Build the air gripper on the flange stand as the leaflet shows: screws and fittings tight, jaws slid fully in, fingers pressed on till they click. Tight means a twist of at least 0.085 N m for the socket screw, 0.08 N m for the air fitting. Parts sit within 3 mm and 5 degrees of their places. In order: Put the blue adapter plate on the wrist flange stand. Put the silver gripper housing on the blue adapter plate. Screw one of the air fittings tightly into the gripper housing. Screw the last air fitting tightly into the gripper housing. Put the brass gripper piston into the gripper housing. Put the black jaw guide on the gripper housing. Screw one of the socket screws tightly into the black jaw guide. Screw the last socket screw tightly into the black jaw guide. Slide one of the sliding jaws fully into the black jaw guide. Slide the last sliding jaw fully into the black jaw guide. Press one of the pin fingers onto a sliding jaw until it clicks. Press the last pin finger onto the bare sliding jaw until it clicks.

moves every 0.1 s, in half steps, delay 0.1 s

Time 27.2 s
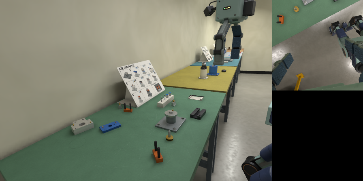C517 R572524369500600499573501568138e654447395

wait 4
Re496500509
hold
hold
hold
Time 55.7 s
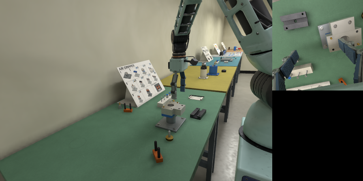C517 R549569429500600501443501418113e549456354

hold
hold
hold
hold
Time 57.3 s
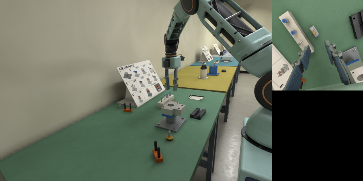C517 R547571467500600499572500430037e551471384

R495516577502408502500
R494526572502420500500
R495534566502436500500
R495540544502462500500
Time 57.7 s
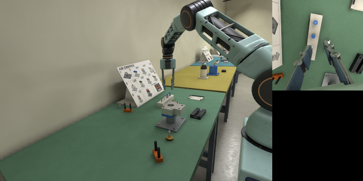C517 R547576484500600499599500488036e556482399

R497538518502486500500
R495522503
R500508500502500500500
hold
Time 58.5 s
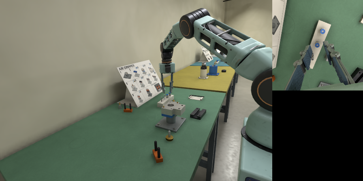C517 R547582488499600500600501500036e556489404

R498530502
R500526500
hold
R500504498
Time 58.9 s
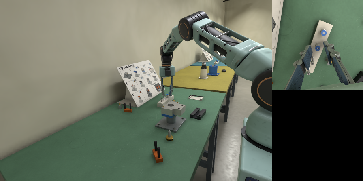C517 R546588488500600499600500500036e556492405

R500500500
hold
R500500500500500500464
R500500500
hold
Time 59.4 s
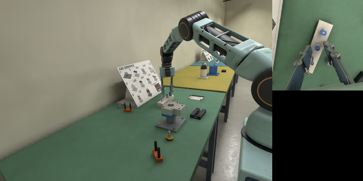C517 R546588488499600499600501500035e556492405

hold
hold
hold
hold
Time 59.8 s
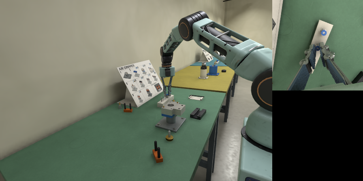C517 R546588488499600500600501500013e556492405

hold
R500478500
R500458500
R500450500
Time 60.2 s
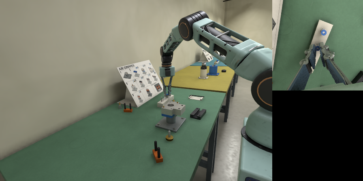C517 R546588488499600499600501500012e556491405

R500456500
R500474500
R500492500
R500500500
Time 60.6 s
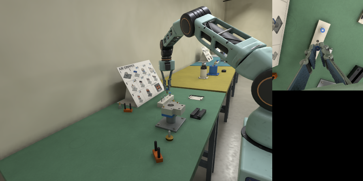C517 R546578488499600500600501500012e557488404

hold
R500496498500496500500
R499482485500484500500
R500466469500470500500
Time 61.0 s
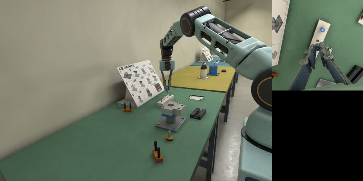C517 R546577487500600499600500502012e557488403

R501458443500442500500
R499458422500416500500
R497464412498404500500e519426432
R495472411498400500500e521438437
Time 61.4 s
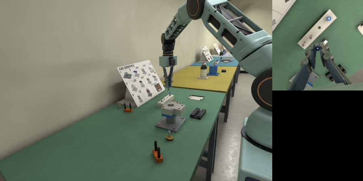C517 R546568475499600500587500550012e560474393

R493476411496398499500
R493476409498398498500
R498480408498398498500
R498484404498396500500
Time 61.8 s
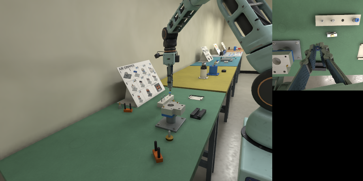C517 R545563456500600500527500596012e566461378

R500488406498396500500
R498492408498398500500
R497492410496398499500
R497490412498398498500
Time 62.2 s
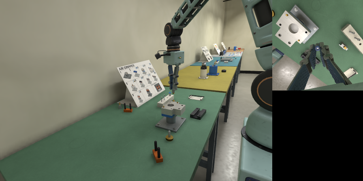C517 R543561435500600500451500587012e574452363

R496492407498398500500
R496500405498400500500
R497514412498412500500
R499524420498430500500
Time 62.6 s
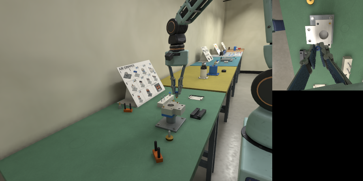C517 R542560415501600501404501529012e580448348

R500530449498458500500
R501530476498482500500
R500520492
R500506500
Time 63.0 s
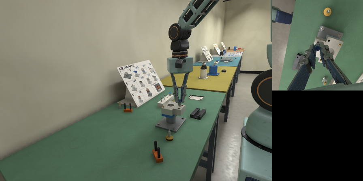C517 R541567405501600500400501502012e581447343

R500500500
hold
hold
R500504500
R500508500
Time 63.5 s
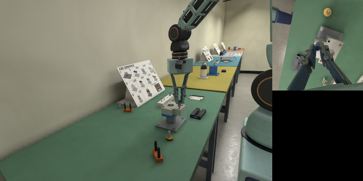C517 R541567405501600500400501502012e581447343

R500508500
R500506500
R500508500
R498508500
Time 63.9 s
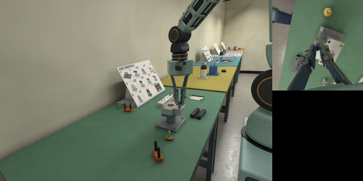C517 R541569405501600500400501502012e581447344

R498506502
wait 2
R500502500
hold
R500504502
hold
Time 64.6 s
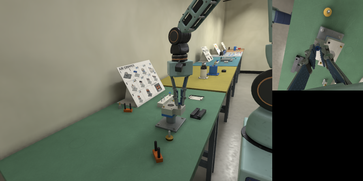C517 R541570405501600500400501502012e580447345

hold
R500504502500546500500
R500502502500594500500
R500502502500612500500
R500502500502612500500
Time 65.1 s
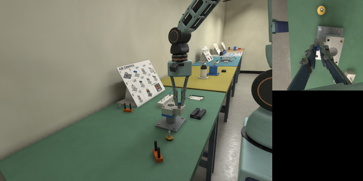C517 R541570405501600500406501535012e580447345

R500502500502612500500
R500502500500612500500
R500500500498610500500
R500500498500610500500
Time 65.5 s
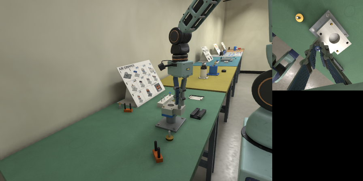C517 R542570405501600500456500590012e580447344

R500500498500612500500
R500500498500612500500
R500500500500612500500
R500500500500610500500
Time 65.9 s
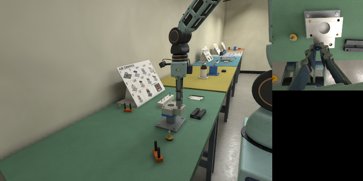C517 R543570404500600499547501588012e580447344

R498502500500612500500
R498502500500610500500
R498502500500610500500
R498500500500610500500
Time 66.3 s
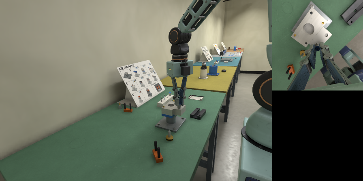C517 R543570403499600499597501523012e580447344

R498500500500614500500
R500500500500612500500
R500500500500612500500
R500500500500610500500
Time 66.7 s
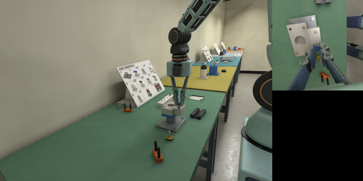C517 R542570403499600500582501442012e580447344

R500500500500610500500
R500500502500610500500
R500500502500612500500
R500500502500604500500
